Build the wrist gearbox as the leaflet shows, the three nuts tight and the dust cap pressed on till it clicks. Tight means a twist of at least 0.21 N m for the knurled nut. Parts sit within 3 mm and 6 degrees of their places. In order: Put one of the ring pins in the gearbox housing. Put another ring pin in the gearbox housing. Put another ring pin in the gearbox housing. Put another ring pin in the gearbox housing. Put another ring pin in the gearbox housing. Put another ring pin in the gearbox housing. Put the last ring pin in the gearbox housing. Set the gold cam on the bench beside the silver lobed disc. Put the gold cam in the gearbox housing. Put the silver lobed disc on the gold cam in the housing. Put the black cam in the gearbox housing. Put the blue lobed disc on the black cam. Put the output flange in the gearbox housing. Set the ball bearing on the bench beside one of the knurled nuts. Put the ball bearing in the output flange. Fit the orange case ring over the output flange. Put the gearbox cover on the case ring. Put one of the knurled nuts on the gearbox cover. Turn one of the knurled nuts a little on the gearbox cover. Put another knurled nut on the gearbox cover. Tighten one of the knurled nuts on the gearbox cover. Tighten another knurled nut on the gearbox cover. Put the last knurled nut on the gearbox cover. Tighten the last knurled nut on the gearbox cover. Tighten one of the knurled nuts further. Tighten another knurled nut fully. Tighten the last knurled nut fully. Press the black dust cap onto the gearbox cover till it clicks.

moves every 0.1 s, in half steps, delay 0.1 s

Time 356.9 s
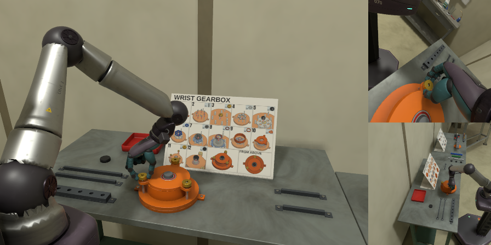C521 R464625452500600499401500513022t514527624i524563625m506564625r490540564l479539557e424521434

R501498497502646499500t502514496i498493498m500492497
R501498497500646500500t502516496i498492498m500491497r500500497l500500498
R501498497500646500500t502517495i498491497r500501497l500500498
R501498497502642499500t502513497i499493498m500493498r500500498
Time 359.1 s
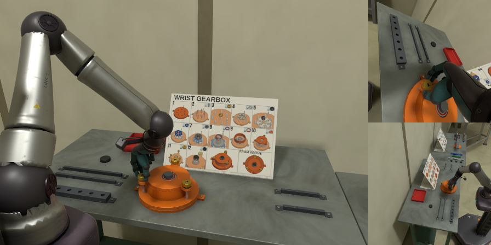C521 R464625452501600500439501579030t515524624i524569625m506569625r490540564l479539558e418513426

R500498496499354503500
R500500496499354503500i500501500r500500501l500500501
R501500497499354503500
R501500497498354501500
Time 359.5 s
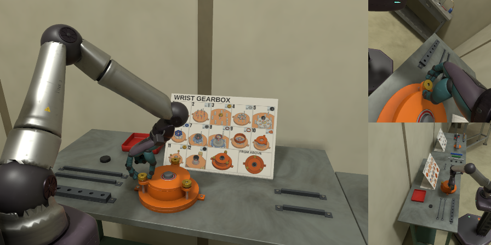C521 R464625452500600500400500497030t515524624i524570625m506569625r490540565l478539559e424521434

R500498500498366501500t500504500i500496500m501496500
R500498500498388501500
hold
R500498500500490500500t500498500i500496500m500501500
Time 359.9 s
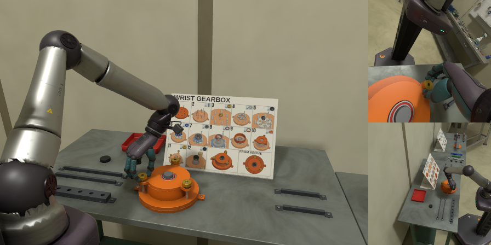C521 R464625452500600500421500439025t515526624i524566625m507567625r490540566l478540559e421524436

R499500498500550500500i500496500
R501500497500596500500t500503500i499500500m500499500
R501500497500626500500t500511498i499497499m499495499r500500498l501500499
R502498499500640500500t500512498i499497499m499494499r500500497l501500497
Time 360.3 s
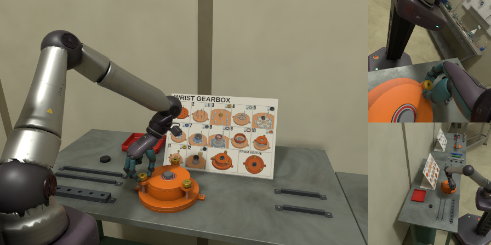C521 R464625452500600500407500463025t515526624i524565625m507567625r490540566l478540559e422524436

R501498497501644502500t501509498m500496499
R501498497503646501500t502510497i499494498m500496498r500500497e490464467
R501498497502646499500t502512497m500495498r500500497l500500498
R499498498502646499500t503514497i499493498m500494498l500500498
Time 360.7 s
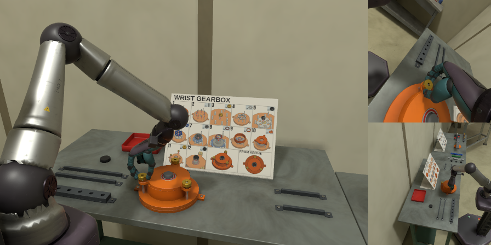C521 R464625452500600500410500543022t514528624i524565625m506565625r490540562l479540556e424519432

R499498498502646499500t502516496i498492498m500493498r500500497l500501498
R499498498502646499500t502518494i498491497m500493497l501501498e427454441
R501498497500634500500t501509498i499496499m500497499r500500499l500500499
R501498497500610500500t499500500i501500500m500501500r500500501l500499501
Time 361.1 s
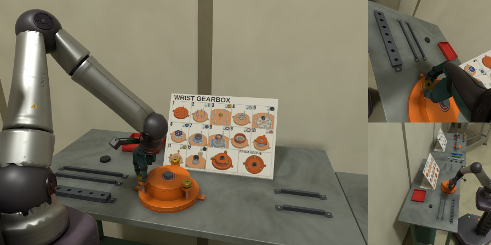C521 R464625452500600500481500598022t515527624i524564625m506564624r490540559l479540553e413510422

Rt500498500i501503500m500503500
R501498497502508499500t500497500i500503500m500503500
R501498497502450499500t501498500e529514524
R502500499500404500500
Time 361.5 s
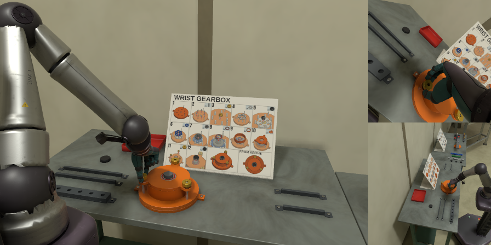C521 R464625452500600500498500600028t515524624i524568625m506568625r490540560l478540555e410508419

R501500497500374500500i500501500m500501500r500500502l500500502
R501500497500360500500i500502500m500501500r500501503l501499502
R500498496501354502500i500501500r500501503l500500502
R500498496499352503500m500501500r500500502l500500502e548550553
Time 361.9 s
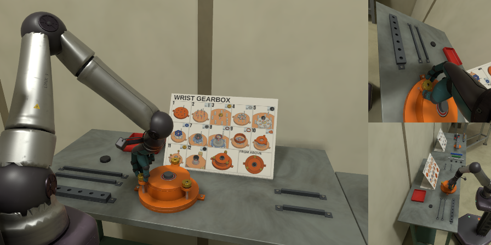C521 R464625452501600500439500579030t515524624i524569625m506569625r490540562l479539556e418513426

R502498495499352503500r500500502l500500502
R500500496498352501500
R500500496498352501500i500501500r500500502l501500501
R501498497498352501500
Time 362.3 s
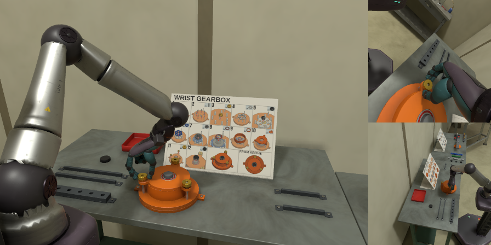C521 R464625452501600500400501497030t515524624i524569625m506569625r491540565l479539559e424521434

R502498499498366501500t500505500i500496500m500496500l500500501
R500498500498388501500i500496500
R500498500498434501500t500505500i500496500
R499498498498490501500t500499500i500496500m500501500
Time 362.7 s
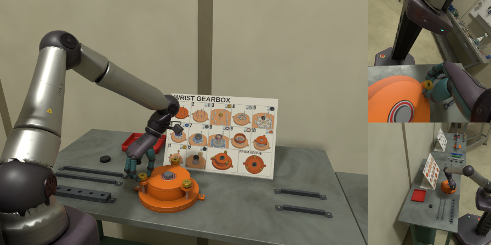C521 R464625452500600500423500436024t515527625i524566625m506566625r491540566l478539559e420524437

R501500497500548500500i500496500
R501500497500596500500t500505499i499499500m500499500
R501500497500626500500t501513497i499498499m500495499r499500498l500501498
R502498499501640502500r500500497l501500497
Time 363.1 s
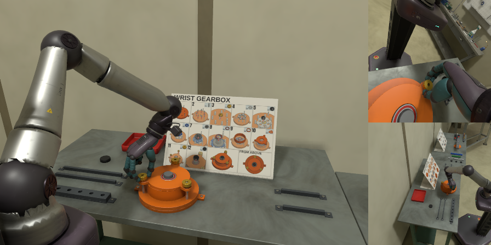C521 R464625452500600500404500472024t514527624i524565625m506566625r490540565l478539559e423523436

R501498497501644502500i499496499r500500497l501501497
R501498497503646501500t503513497i499495499m499495499r500500497l501501498
R499498498502648499500t503515496i499494498m499494498r500500497l501500498e472460462
R499498498502648499500t503516496i499492498m500493498r500500497l500500498
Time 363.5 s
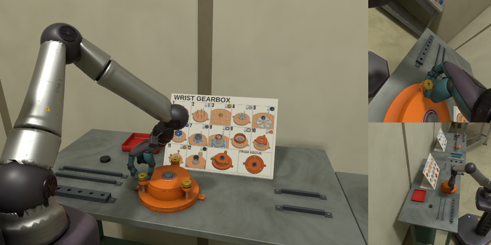C521 R464625452500600500409500542023t515528624i524566625m506566625r490540562l479540556e425519432

R499498498500648500500t503518495m500493497r500500497l500500498
R499498498500646500500t503520494i499491497m500492497l500500498
R498498496502634499500t501511498i499496499m500496499r500500499l500500499e420462440
R498498496502612499500t500501500i500501500m500501500r500500501l500500501
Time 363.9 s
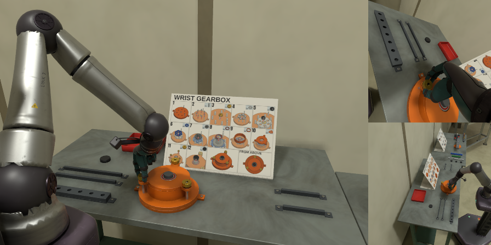C521 R464625452500600499471500596022t515527624i524565625m506564625r490540559l479540553e416512425

Rt500498500i500503500m500503500
R500498496500510500500t501497500i500504500m500504500
R501498497500452500500
R502500499500404500500e561528547
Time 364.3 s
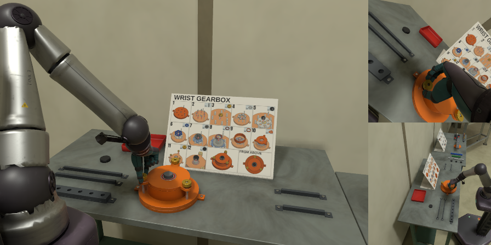C521 R464625452500600500503500600028t515525625i524568625m506568625r490540560l479540554e408508418

R502500499500374500500r500500502l500500502
R501500497500360500500m500501500r500501503
R502500495501354502500r500501503
R501500493499352503500r500500502l500500502
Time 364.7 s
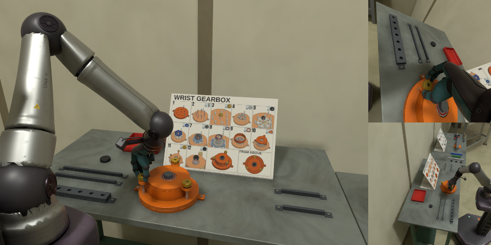C521 R464625453501600500439501579031t515523625i524569625m506569625r491541562l478540556e418513426

R502498495499352503500r499500502
R500498496498352501500e513544543
R501498497498354501500r500500502l500500501
R499500498498354501500
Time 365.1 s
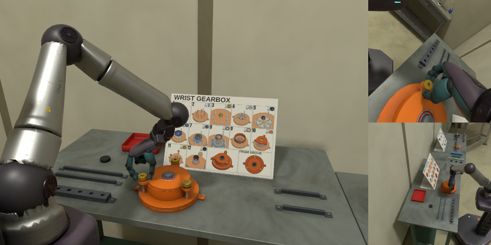C521 R464625452501600500400501507031t515523625i524569625m506570625r490541565l478540558e425520433

R500500500499366503500t500506500i500496500m500495500l501499502
R500498500499388503500l501499501
R502498499500420500500t500506500i500496500m500495500
R499498498500456500500t499500499i500495500m499500500
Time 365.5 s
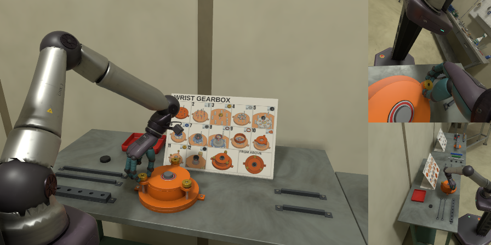C521 R464625452500600500421500439025t516526625i524566625m506566625r490541566l479539559e421524437

Rt500506498i500498499m500498499
Rt500514496i499495499m500495498r500500498l500500498
Rt501521494i499494498m500492497r500500497
Rt501516496i499495498m500494498l501500497
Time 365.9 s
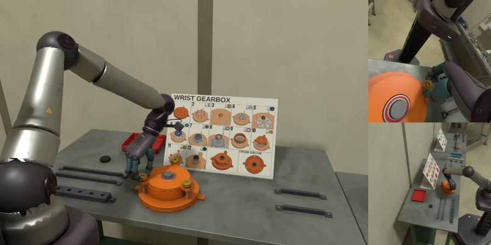C521 R464625452500600500429500429022t516528624i524565625m506565625r490540564l479539558e419524437

R501498497500504500500t501517496i499493498m500493498r500500497
R501498497500522500500t501519494m500492497r500500497l501501497
R501498497500548500500t502521494i498491498
R498500496500586500500m499491496r500500497l500500498
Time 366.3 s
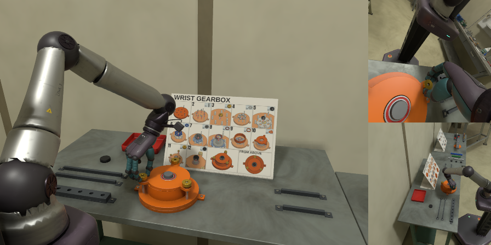C521 R464625452500600500425500434021t515529624i524565625m506565625r490540561l479540555e420524437

R498500496500616500500l500500498
R499498498500636500500r499501497l500500498
R499498498500644500500
R499498498503646501500
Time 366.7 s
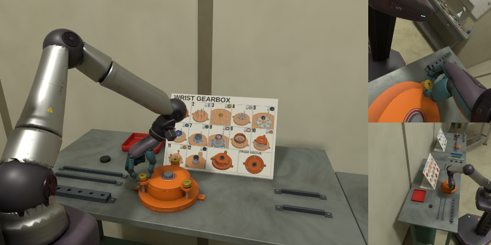C521 R464625452500600499400500502021t515528625i523564625m505564625r490541558l479540552e424522435

R499498498503646501500m500492497r500501498l500501499
R499498498503646501500e466460458
R500498500500648500500
R500498500500648500500
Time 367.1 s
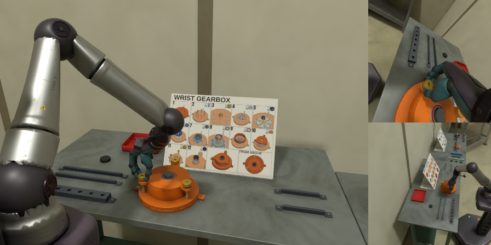C521 R464625452500600500427500568021t515528625i523565625m505564625r490542556l478541551e423517430

R502498499502644499500t501516495i499494498m500494498r500501500l500501500
R501498497502624499500t500506499i500498500m500498500l500501500
R501498497502594499500t500499500i500501500m500502500r500499500l500499500e436476456
R501500497500538500500t500497500i500504500m500504500r500499500l500499500
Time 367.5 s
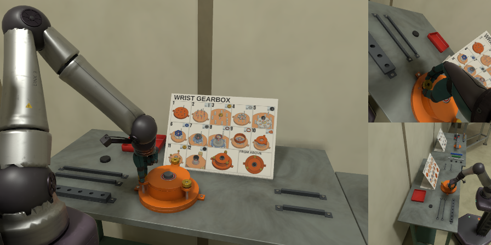C521 R464625452500600500495500600022t515527625i523565626m506565625r490542556l478542551e411510421

R501500497500482500500t500496500i500505500m500504500
R501500497499426498500m500503500
R502500499500388500500m500501500r500500502l501500502
R503500497500366500500r500499504l501500503e575542558
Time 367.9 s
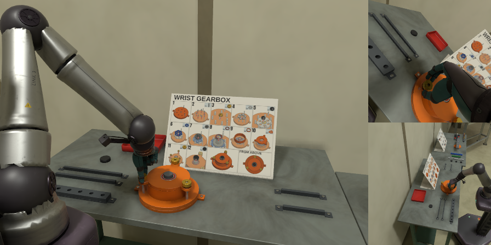C521 R464625452501600500475500597031t515523625i524570626m506569625r490541557l478541552e413510422

R502500495501356502500l500499503
R501498493501352502500t500501500m501501501l501498503
R499498494499352503500r500500502l501498503
R500498496499352503500m500501500l501499503
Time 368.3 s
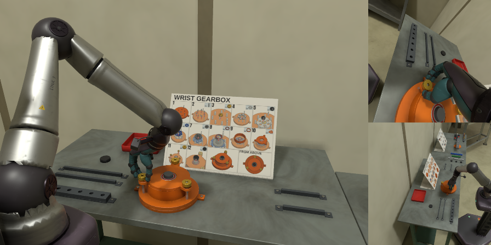C521 R464625452501600500417500556031t515523625i524570626m506570625r490540561l479539555e422516429

R501500497498354501500r500500502
R501500497498354501500r500500502l500500502
R501498497498358501500t500507500i500494500m500495500r500500504l500501502e475530527
R502498499498376501500
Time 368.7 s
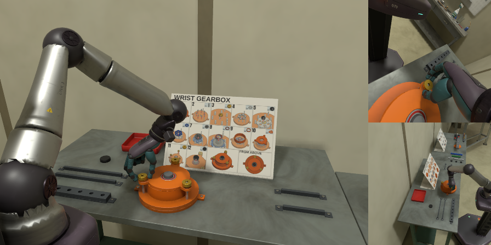C521 R464625452500600500403501476031t515524625i524570626m506570625r490540563l479538558e424522435

R500498500498406501500t500507500i500494500m500495500
R500498500498462501500t500501499i500496500
R499500498500518500500t500510497i499496499m500497499r500500499
R499500498500574500500t500518494i499492497m500494497r500500497l500500497
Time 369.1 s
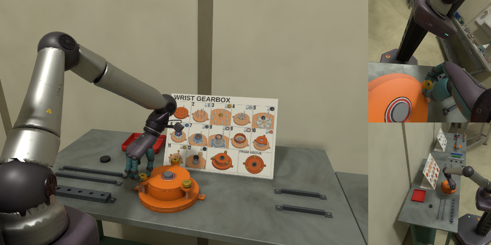C521 R464625452500600500423500436024t516527625i524565626m506566626r490540566l479539559e420524437

R501500497500612500500t501524492i498490496m500491496
R501498497501636502500r500500497
R499498498503644501500t502522493r500500497l501501498
R499498498502646499500l501501498
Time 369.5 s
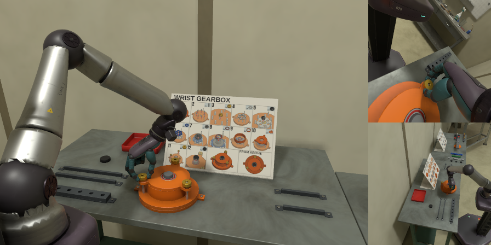C521 R464625452500600499400500492021t515529624i524564625m506565625r490540563l479539556e424523436

R500498500502646499500r500500497l501501498
R500498500500646500500t503522493r500500497l500500498e466458458
R500498500503646501500
R500498500502646499500r499501497l500500498
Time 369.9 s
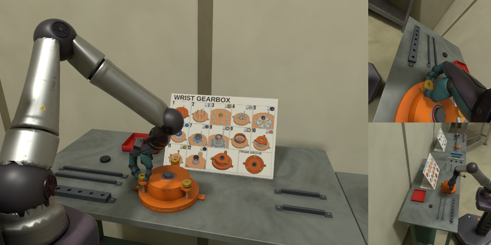C521 R464625452500600499427500569021t515529625i524564625m506565625r491540559l479540554e422517430

R502498499502642499500t501517495i499493498m500494498r500501499e421458442
R501498497500622500500t500506499i500498500m500498500r500500501l501500500
R501498497500594500500t499499500i500501500m500502500l500500501
R501498497502538499500t500497500i500503500m500504500
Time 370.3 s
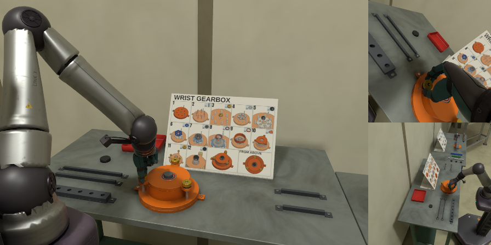C521 R464625452499600500496500600022t515527625i524565625m506565625r491541558l479540553e411510421

R501498497501480497500t500496500i500504500m500504500
R502500499501424497500m500503500e548520538
R502500499500386500500i500502500m500501500r500500502l500500502
R501500497500364500500r500499503l501498503
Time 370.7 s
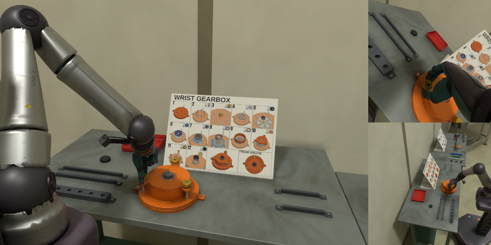C521 R464625452501600500484500599030t515524625i524568625m506569625r490540559l479540553e410509420

R502500495499356503500i500501500
R501500493499354503500r500500502l500499502e555550554
R501498493499352503500t500501499r500500502l500500503
R500498496499352503500
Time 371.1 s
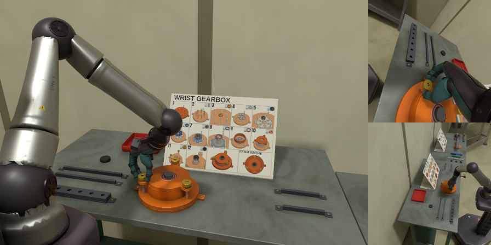C521 R464625452501600500418500557031t515523625i524569625m506569625r491540562l479539557e422516429

R501498497498352501500r500500502
R501500497498354501500
R501500497498356501500t500504500i500495500m500496500r499501502l500500501
R502498499498376501500
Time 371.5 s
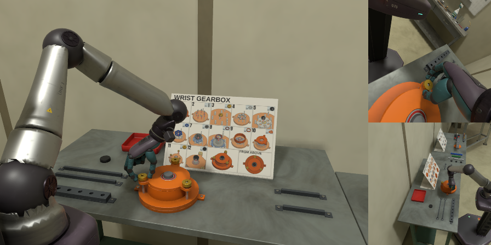C521 R464625452500600500403500477030t515524624i524569625m506569625r491540565l479539559e424522435

R500498500498406501500i500494500m500495500
R500498500498462501500t500498500i500494500m500495500
R501500497500518500500t500503499i499498499m500499499
R501500497500574500500t500511497i499495498m500497498r500500498l500501498
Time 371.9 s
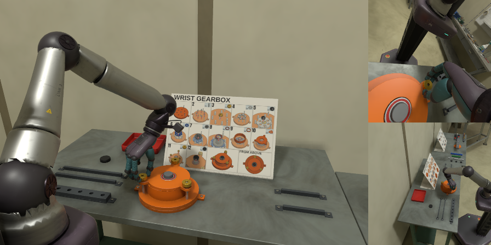C521 R464625452500600500423500436024t516525624i524564626m506565626r490540566l479539560e420524437

R503500497500614500500t501520495i498492497m500494497r500500497l501500497
R501498497500636500500t502520494i498491497m500492497l501501497
R501498497500644500500t503519495r500500497l501501497
R499498498502646499500i498490497m500491497r500500497e498468470
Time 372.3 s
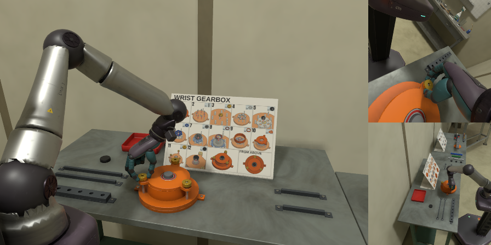C521 R464625452500600499400500492021t514528624i524564625m506565625r490540563l479539557e424523436

R500498500503646501500t504518495l500500498
R502498499502646499500r500501497l500500498
R501498497502646499500
R501498497502646499500t503519494m499493497r500501497l500501498e432454447
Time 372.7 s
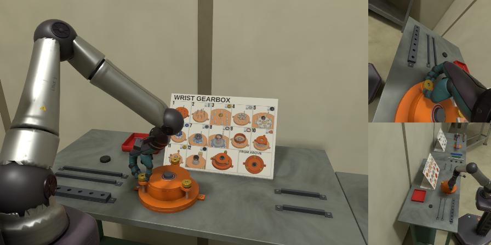C521 R464625452500600500428500569021t515528624i524564625m507564625r490541559l479540554e422517430

R501498497502642499500t502515496i499493498m499495498
R501498497503622501500t500505499i500498499m500498499r500499500l501500500
R500498496500596500500t500499500i500501500m501501500r500500502l500499501
R500498496500560500500t500497500i500503500m501503500
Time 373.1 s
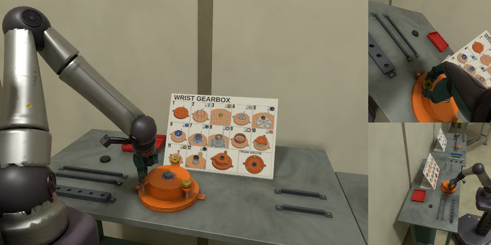C521 R464625452500600500496500600022t515527624i524564625m506565625r490541558l479541553e411510422

Rt501497500i500503500m500503500r500500501
hold
hold
hold
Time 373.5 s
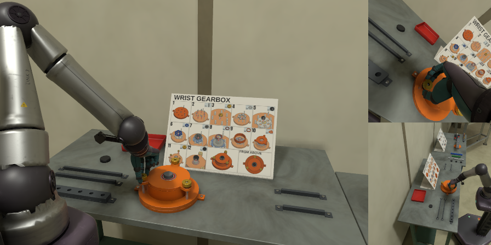C521 R464625452500600500516500599029t515524624i524568625m506568625r490541560l478540554e406508417

Ri500502500m500501500r500500501l501500502
R501500497500486500500r500500503l500500503
R502500499500464500500m500501500r500500504l500500503e521512521
R502500499500432500500r500500504l500500503
R500500500500398500500m500501500r500500502
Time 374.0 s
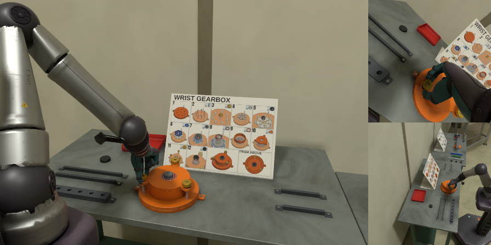C521 R464625452500600500504500600030t516524624i524570625m506569625r490541563l478540557e409509420

R501498497501374502500r500500502e576538556
R502498495501360502500t499500500l501500501
R502498495501356502500
R502500495499354503500r500500501
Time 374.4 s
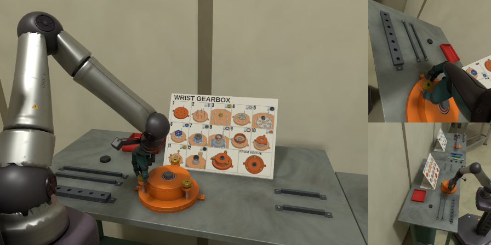C521 R464625452501600500447500585031t515524624i524570625m506570625r490541565l478540558e418514426

R500500496499354503500l500499501
R501500497499354503500
R501498497499354503500
R501498497498354501500e479532531
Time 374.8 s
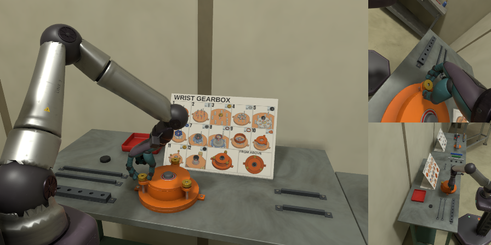C521 R464625452500600500402500518031t515524624i524570625m506570625r490541566l479539560e424521433

R501498497498366501500t500504500i500496500m500496500
R500498500498388501500
R500498500500434500500t500504500i500495500m500496500
R500498500500490500500t500499500i500495500m500496500
